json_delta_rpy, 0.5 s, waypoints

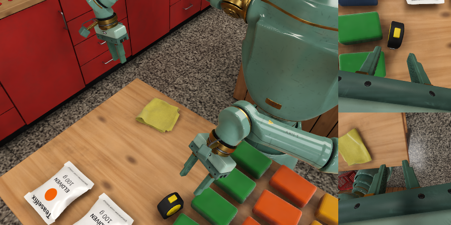R 432 -490 152, 0 20 -98, 1 -98 -20, 30. L 621 -23 100, 53 -17 -83, -31 -95 0, 52. Camera 914 146 750, -50 -42 -75, -64 76 0

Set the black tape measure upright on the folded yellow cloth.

{"right": {"position": {"x": 0.0, "y": 0.1, "z": 0.0}}, "left": {"position": {"x": 34.5, "y": -8.3, "z": -25.3}, "rotation": {"roll": 0.1, "pitch": 0.0, "yaw": -1.3}, "grip": 0.45}}
